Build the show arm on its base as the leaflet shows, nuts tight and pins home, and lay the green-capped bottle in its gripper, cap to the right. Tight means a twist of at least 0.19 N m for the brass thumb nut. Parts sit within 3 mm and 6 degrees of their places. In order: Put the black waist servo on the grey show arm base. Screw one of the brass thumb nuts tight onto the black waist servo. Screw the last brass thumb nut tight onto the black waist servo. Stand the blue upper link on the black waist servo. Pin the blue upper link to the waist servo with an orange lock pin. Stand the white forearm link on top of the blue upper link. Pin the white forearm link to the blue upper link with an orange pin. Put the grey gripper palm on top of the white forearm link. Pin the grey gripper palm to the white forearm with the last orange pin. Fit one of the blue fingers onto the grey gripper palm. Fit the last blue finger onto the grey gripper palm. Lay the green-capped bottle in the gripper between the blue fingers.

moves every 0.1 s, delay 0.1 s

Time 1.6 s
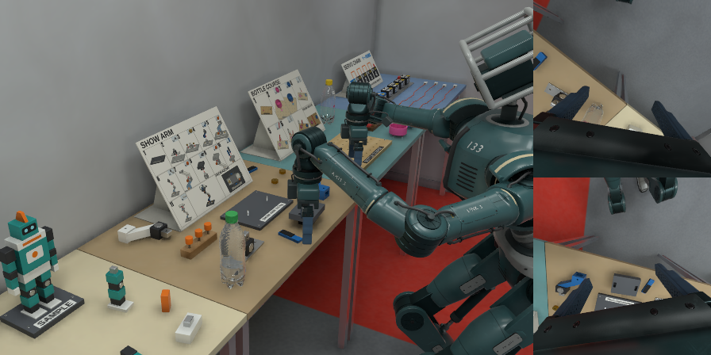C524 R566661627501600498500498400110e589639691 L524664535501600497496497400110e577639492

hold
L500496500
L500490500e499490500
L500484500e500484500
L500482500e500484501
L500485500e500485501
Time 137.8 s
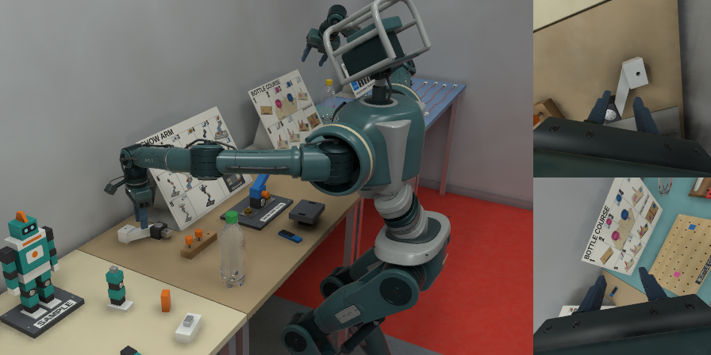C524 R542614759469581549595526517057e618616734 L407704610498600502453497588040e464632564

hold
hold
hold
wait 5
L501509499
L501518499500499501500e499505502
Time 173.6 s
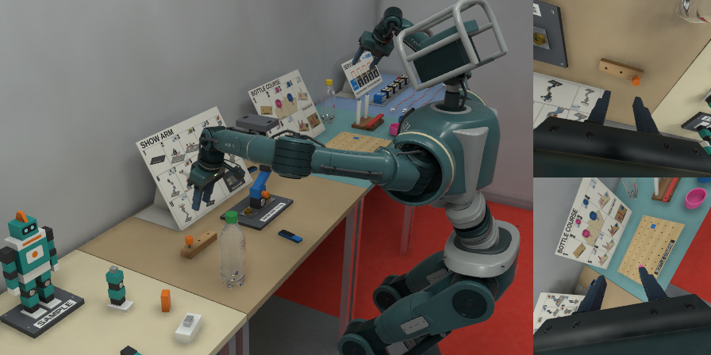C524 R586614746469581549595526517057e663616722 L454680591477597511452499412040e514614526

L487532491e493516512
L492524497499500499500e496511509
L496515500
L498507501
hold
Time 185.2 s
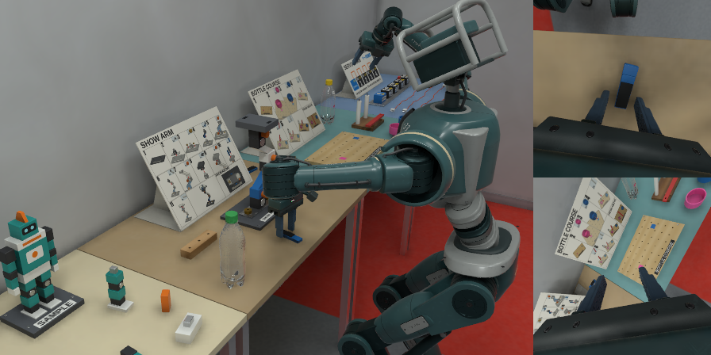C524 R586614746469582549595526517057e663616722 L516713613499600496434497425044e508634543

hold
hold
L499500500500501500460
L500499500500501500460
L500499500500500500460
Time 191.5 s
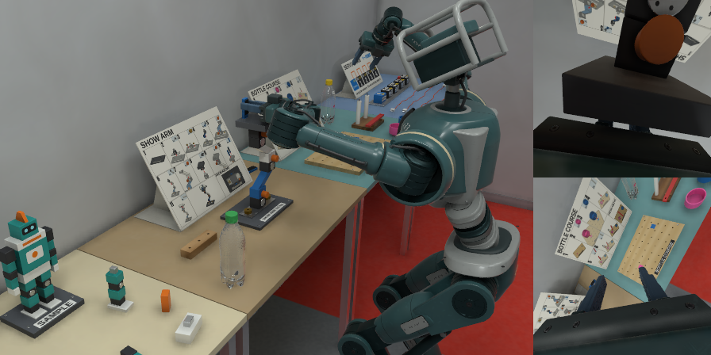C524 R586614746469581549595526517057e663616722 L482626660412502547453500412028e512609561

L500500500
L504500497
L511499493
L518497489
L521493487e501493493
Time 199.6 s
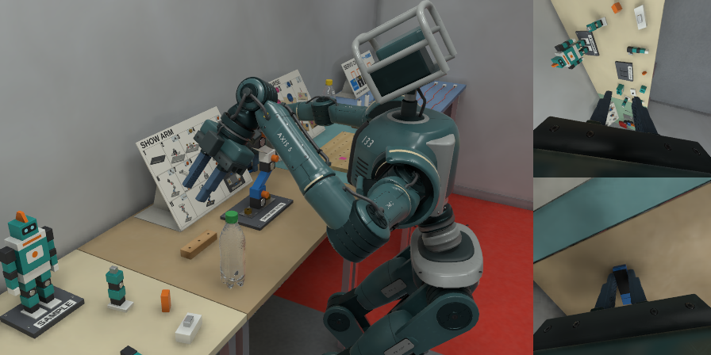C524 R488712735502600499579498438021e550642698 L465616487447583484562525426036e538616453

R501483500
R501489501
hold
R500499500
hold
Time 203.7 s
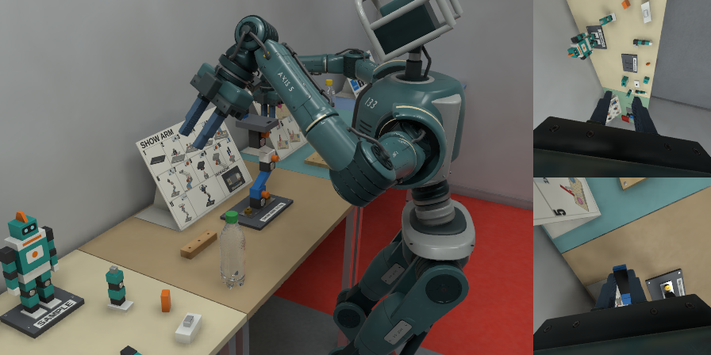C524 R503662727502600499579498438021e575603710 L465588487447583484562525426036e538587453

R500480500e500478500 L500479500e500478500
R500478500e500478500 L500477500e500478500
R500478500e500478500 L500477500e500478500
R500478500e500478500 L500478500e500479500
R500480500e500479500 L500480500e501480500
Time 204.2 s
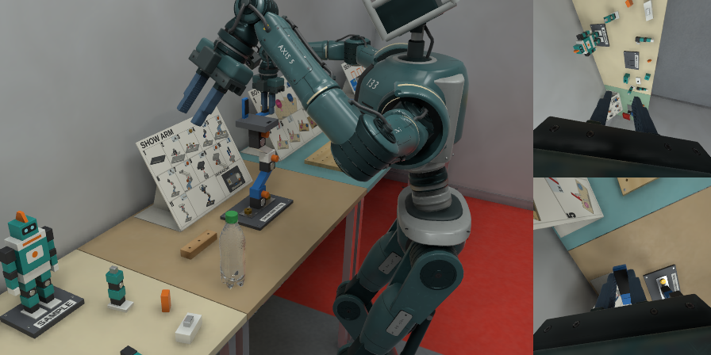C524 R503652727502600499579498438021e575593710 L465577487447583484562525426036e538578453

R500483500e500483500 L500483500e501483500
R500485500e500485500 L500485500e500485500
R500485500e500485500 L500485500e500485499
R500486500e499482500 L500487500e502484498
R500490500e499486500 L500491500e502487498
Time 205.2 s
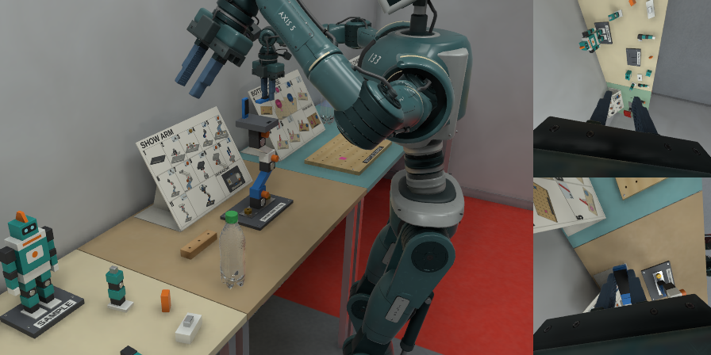C524 R503640727502600499579498438021e574580709 L465566487447583484562525426036e539565453

R502501498500494500500
R504503494500486500500
R506506490500479500500
R507508488500473500500
R508508488500470500500
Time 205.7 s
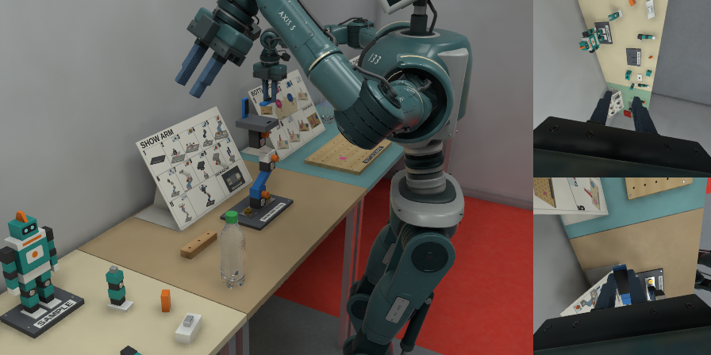C524 R504642724502600500591498458021e576581710 L465566487447583484562525426036e539565453

R508508488500469500500
R508507490500470500500
R507507492500470500500
R506506493500469500500
R505506494500469500500
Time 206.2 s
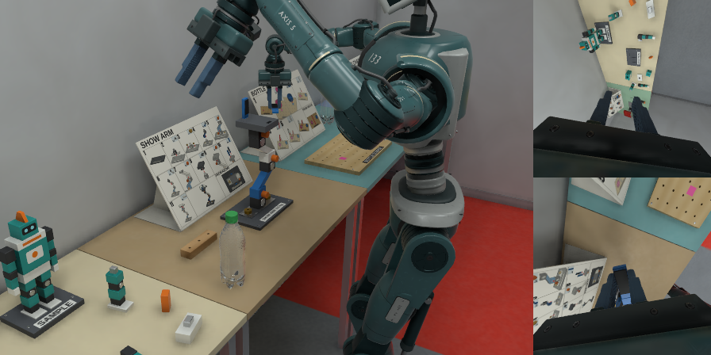C524 R507646719502600502599498513021e581582711 L465566487447583484562525426036e539565453

R505506495500469500500
R504505496500470500500
R503505498500470500500
R503505498500469500500
R503505498500469500500
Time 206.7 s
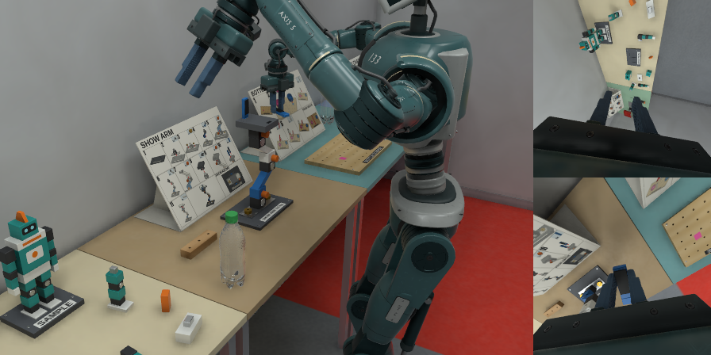C524 R509649717501600502576498564021e583583711 L465566487447583484562525426036e539565453

R504504498500469500500e503498501
R504505498500469500500e503496501
R504505498500469500500
R504505497500470500500
R504505497500470500500
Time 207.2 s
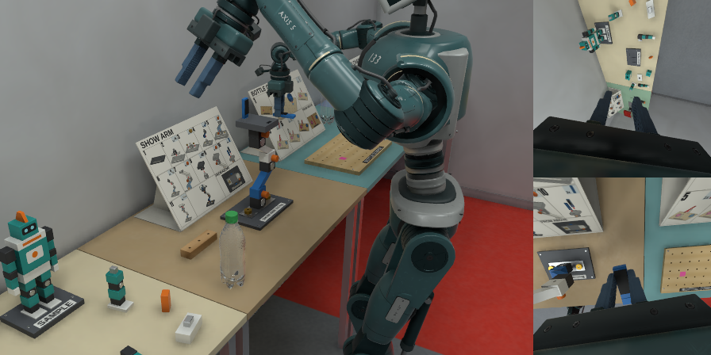C524 R510652715499600502524498597021e585583711 L465566487447583484562525426036e539565453

R503505498500469500500
R503505498500469500500
R503505498500469500500
R504505498500469500500
R504505498500470500500
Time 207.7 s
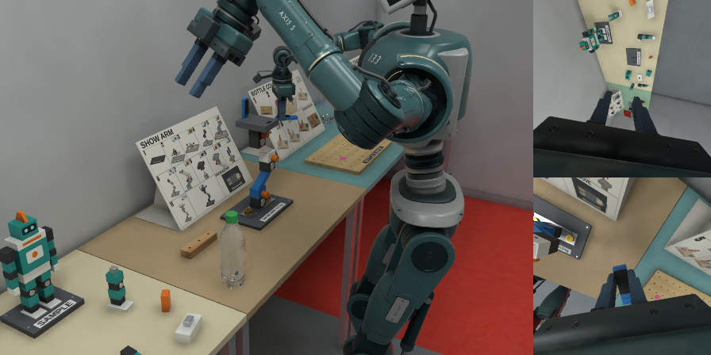C524 R511655713498600502473498596021e586583711 L465566487447583484562525426036e539565453

R504506497500470500500
R504506497500470499500
R504506496500469499500
R504508496500469500500
R504510495500469500500
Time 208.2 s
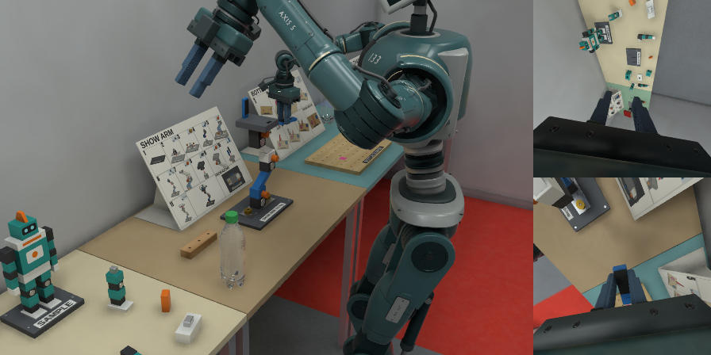C524 R514658711498600501426498567021e588584711 L465566487447583484562525426036e539565453

R505511494500469500500
R506512493500469500500
R507515492500470499500
R507517491500470500500
R507518490500470500500
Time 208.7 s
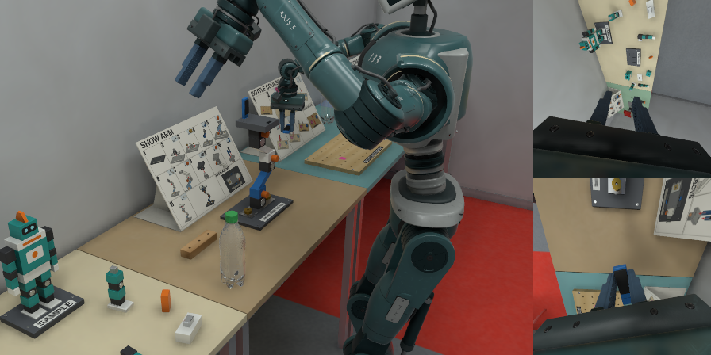C524 R517665706499600500401499516021e589585711 L465565487447583484562525426036e539565453

R507518490500470500500e499501500
R507519489500469499500e497500500
R507518489500469500500
R507518489500469500500
R507518490500470500500
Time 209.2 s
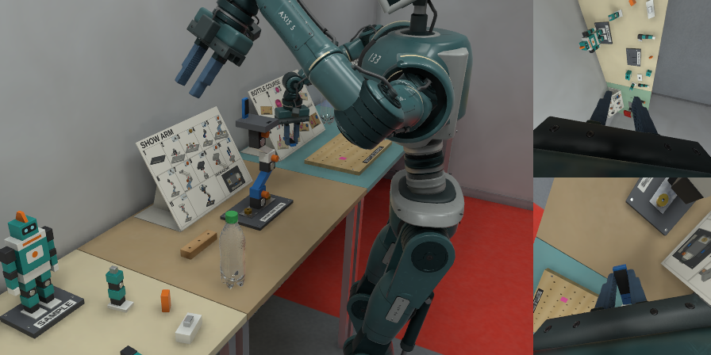C524 R522675700499600499408499460021e588586711 L465566487447583484562525426036e539565453

R507518490500470499500
R507518490500469499500
R507518489500469500500
R507519489500469500500
R507519490500469500500
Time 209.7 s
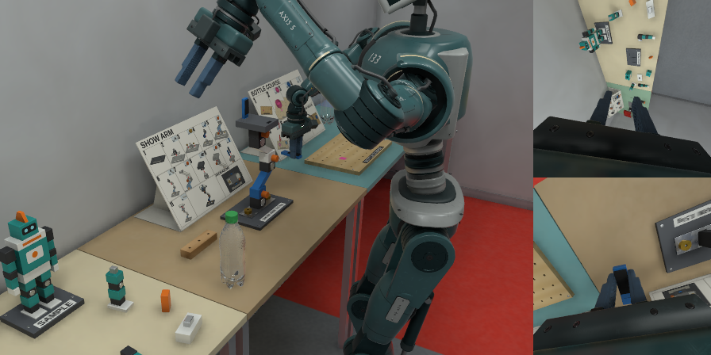C524 R527685695500600499444499417021e587588711 L465566487447583484562525426036e539565453

R507518490500470500500
R507518489500470500500e492503499
R507519489500470499500
R506520490500470499500
R507523491500472499500
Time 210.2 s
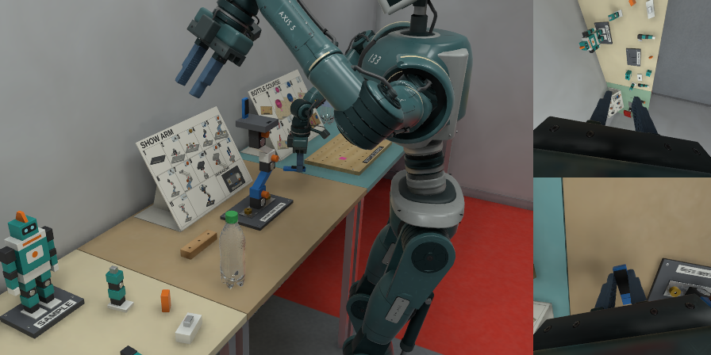C524 R531696690502600500503500400021e582592710 L465566487447583484562525426036e539565453

R505526493500477500500
R504528495500484500500
R502526498500492500500
R500522499
R500517500
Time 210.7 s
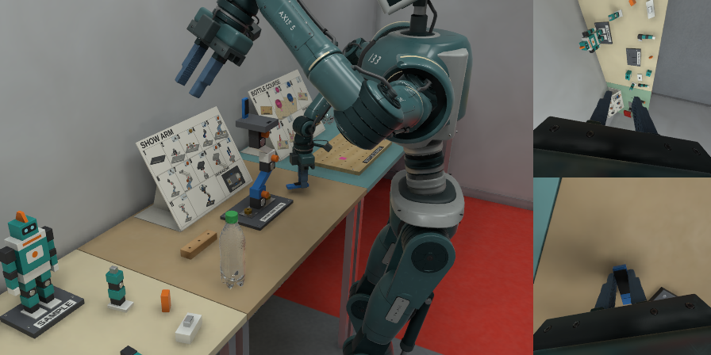C524 R533708688502600500528500404021e577597708 L465565487447583484562525426036e539565453

R500511500
R500506500
R500503500
hold
hold
R500501500501500500519 L500500500
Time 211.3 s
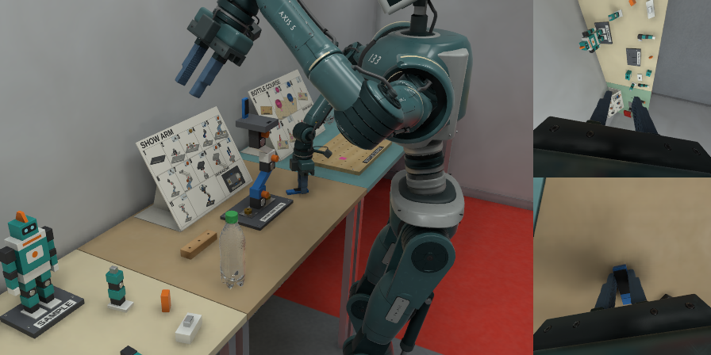C524 R533713688502600500528499404021e574600707 L465565487447583484562525426036e539565453

hold
R500500500
hold
hold
hold
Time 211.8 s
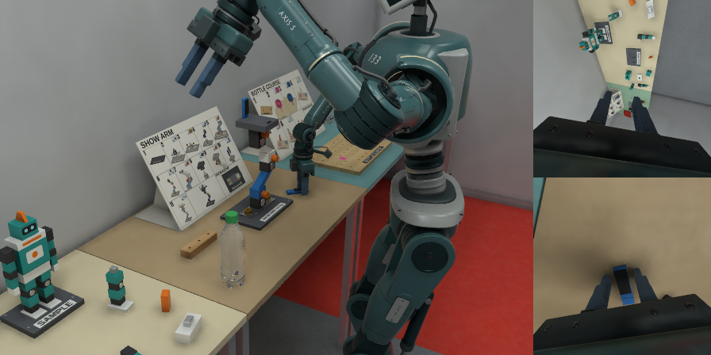C524 R533713688502600501528500404040e574600707 L465565487447583484562525426036e539565453

R500495500
R500485500
R501478500499502501504
R501477500499506502500
R502482502498512503500
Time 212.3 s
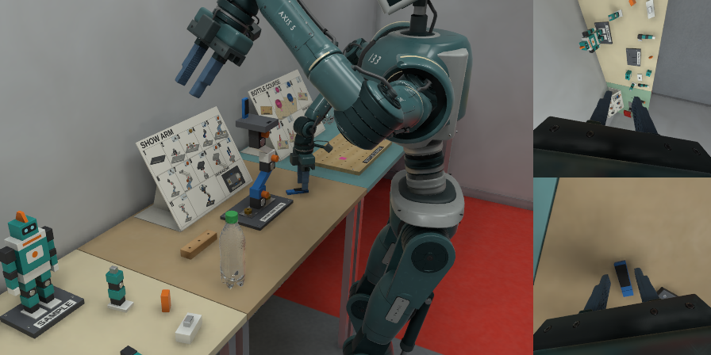C524 R533705688500600500524500403044e579596709 L465565487447583484562525426036e539565453

R504491503497519505500
R505498504496525506500
R505501504495528507500
R505503505494529507500
R505503505494528507500
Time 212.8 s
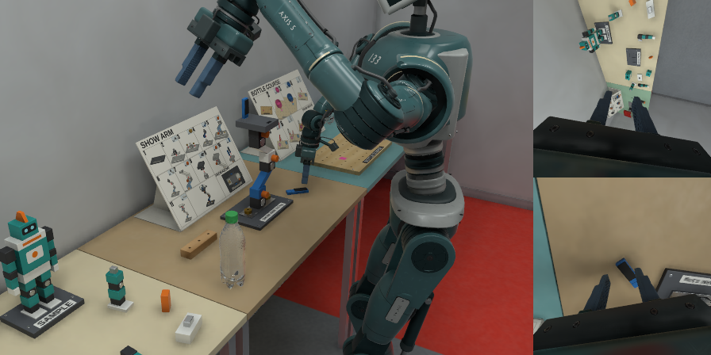C524 R535703689490599495485494401044e586594710 L465565487447583484562525426036e539565453

R505503505493528507500
R505503504492528506500
R503502505491528506500
R502502504491528505500
R501501504490527504500
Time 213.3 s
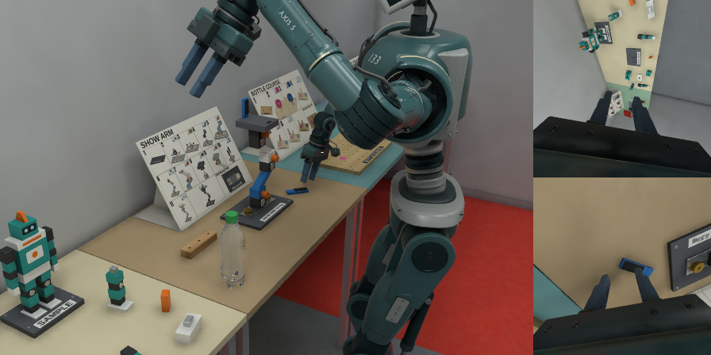C524 R537705691475596491440477424044e593593711 L465565487447583484562525426036e539565453

R500501503489527504500
R499501502488528504500
R499501502488527504500
R499500503487527504500
R499500503487527503500
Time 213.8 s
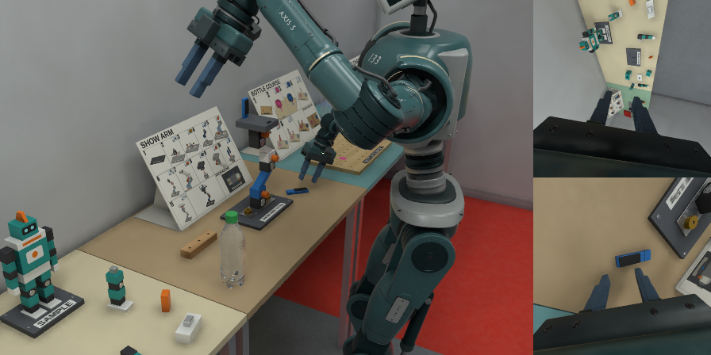C524 R536705692462592487414460468044e596592711 L465565487447583484562525426036e539565453

R499500502486526503500
R500501501485526503500
R501500501486523503500
R502499500488519502500
R502498500490516502500
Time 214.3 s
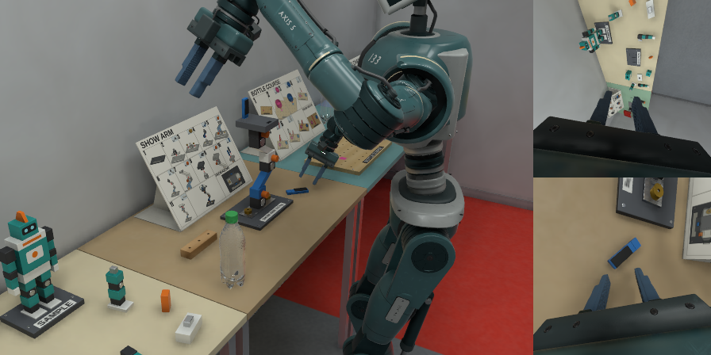C524 R535705693451585484414454520044e599593710 L465565487447583484562525426036e539565453

R503498499489516503500
R506497498487519503500
R507495497484522504500e509499499
R508495497482523504500e513501498
R509495497481523503500e508499499
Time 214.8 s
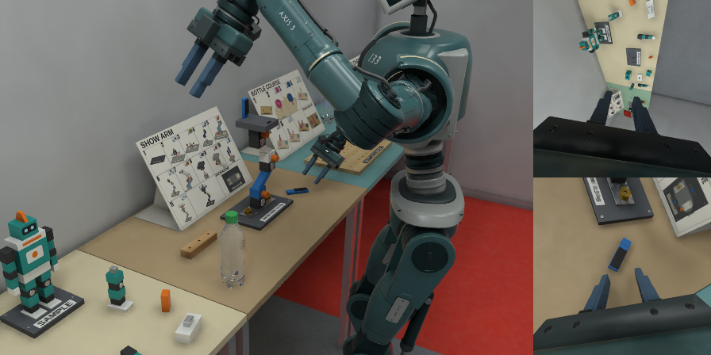C524 R537702693440578482430460559044e602592710 L465566487447583484562525426036e539565453

R509495497479523503500
R506495496479522504500
R506497496480519503500
R503499496482518503500
R497504495485514503500
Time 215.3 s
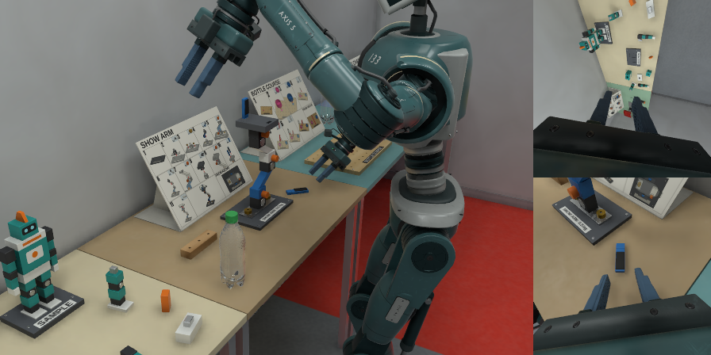C524 R541700692429567481462485591044e605592710 L465565487447583484562525426036e539565453

R492509494489510502500
R488511496495505501500
R489510497499502500500
R493506498
R497502500
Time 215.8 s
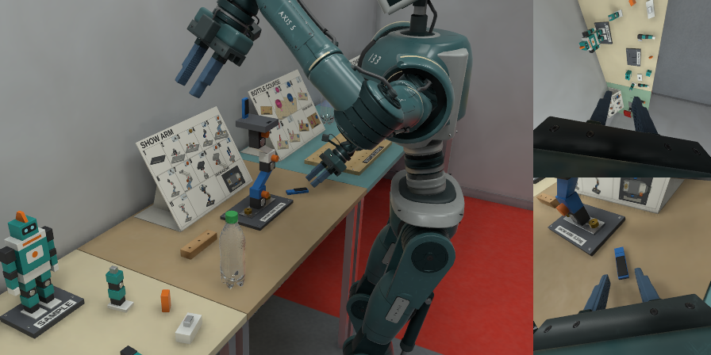C524 R537704690425563482474497597044e604600709 L465565487447583484562525426036e539565453

hold
hold
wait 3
R494506497
R487512495499500500500
R484513495
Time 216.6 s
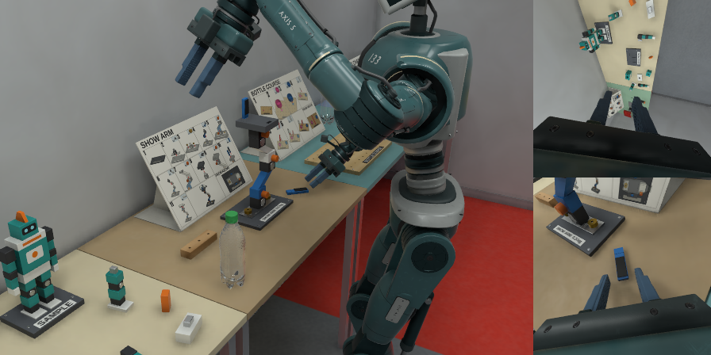C524 R535705690425563482474496597044e603601708 L465565487447583484562525426036e539565453

R487510497
R492507498
hold
hold
R500500500
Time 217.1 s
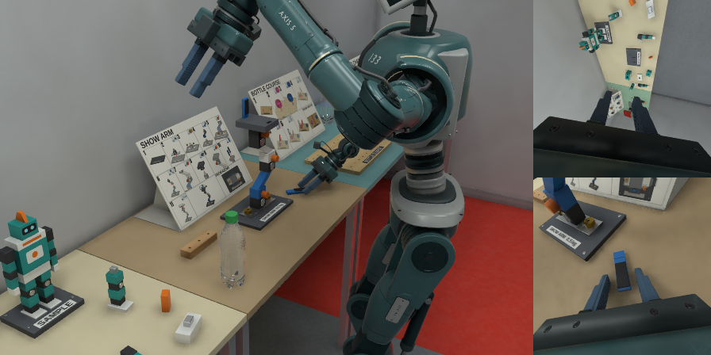C524 R530710688425563482474497597044e601608706 L465565487447583484562525426036e539565453

R500500500500500500460
R500500500500500500460
R500500500500500500460
hold
hold
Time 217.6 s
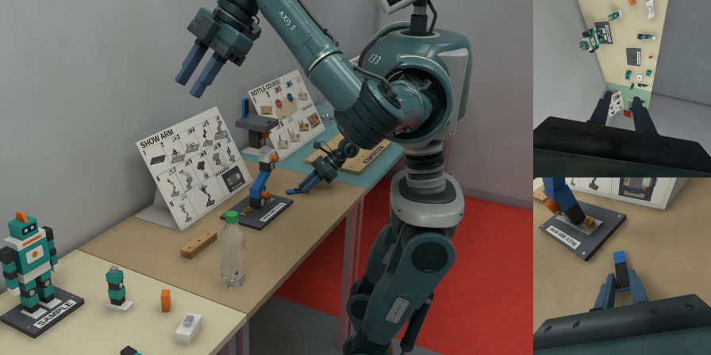C524 R530710688425563482474497597021e601608706 L465565487447583484562525426036e539565453

hold
R500495500
R501486500
R501482500
R500484500
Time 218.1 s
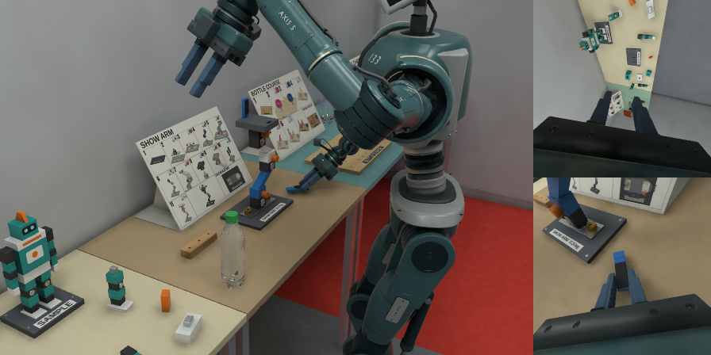C524 R530706688425563482474497597021e602605707 L465565487447583484562525426036e539565453

R500489499
hold
R500498500
hold
hold
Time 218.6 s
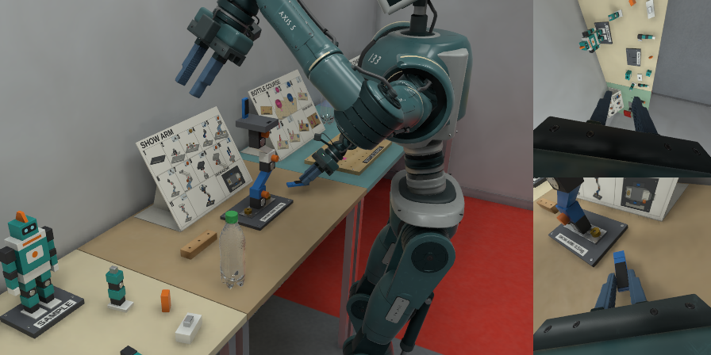C524 R530702688425563482474497597021e603601708 L465565487447583484562525426036e539565453

hold
R499498490498501498500
R499495478496501495500
R499492469495501493500
R499490465494501492500
R499489463493502491500
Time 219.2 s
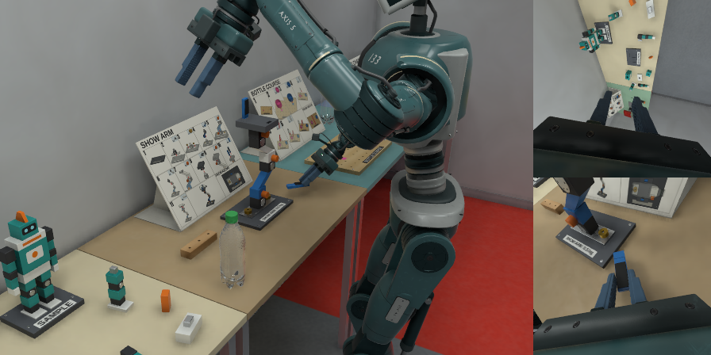C524 R529701681428567480476503597021e603600709 L465565487447583484562525426036e539565453

R498489463492502491500e490496502
R498491463493501491500e485495503
R498490464493501491500e483497502
R500489464493501491500e482496502
R500487464494502490500e483498501
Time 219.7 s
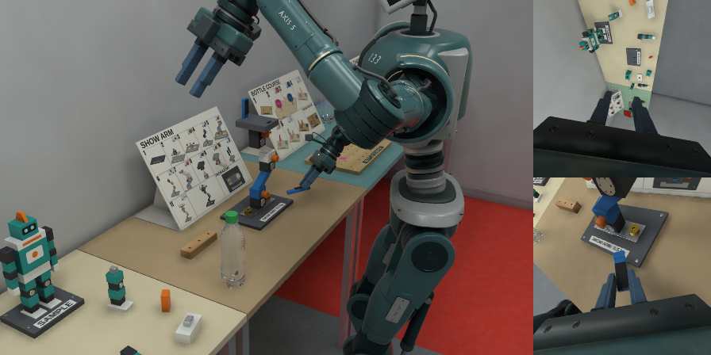C524 R528695661439574473480519596021e598598710 L465565487447583484562525426036e539565453

R499483464494502488500e482497501
R501478462493502486500e479495500
R501472462494502485500
R502466464495502482500
R503461467496502480500
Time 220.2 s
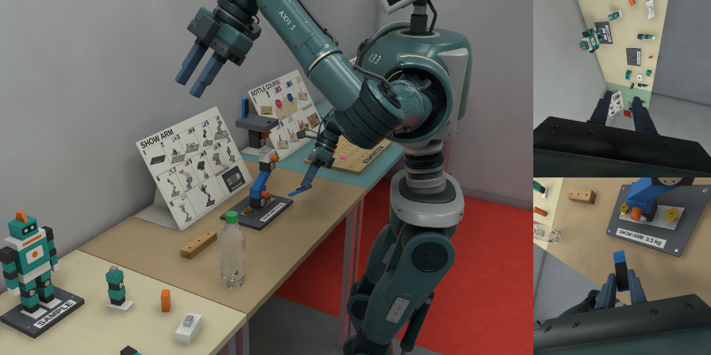C524 R528685642455583466490534594021e587595710 L465565487447583484562525426036e539565453

R505457471497502480500
R504454476499502480500
R501451482500502479500e470478496
R496449488500503477500
R490450496501504477500
